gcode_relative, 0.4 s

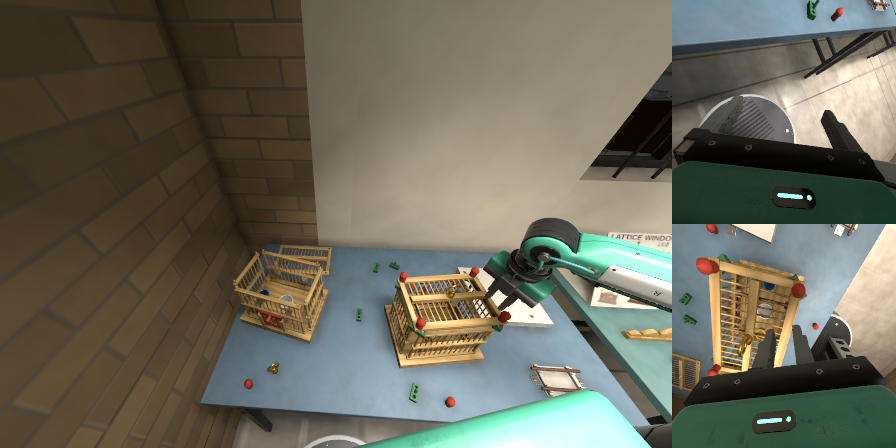R 361 -456 314, 4 -4 -100, -95 -31 -3, 24. L 113 14 88, 30 -66 -69, -70 -64 32, 110. Base. Head -10 40. Camera 134 -17 810, 75 -13 -64, -17 -98 0

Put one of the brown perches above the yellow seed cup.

T1 G91 G1 X-25.7 Y-103.6 Z-28.5 A1.2 B0.9 C-9.6 S23.7
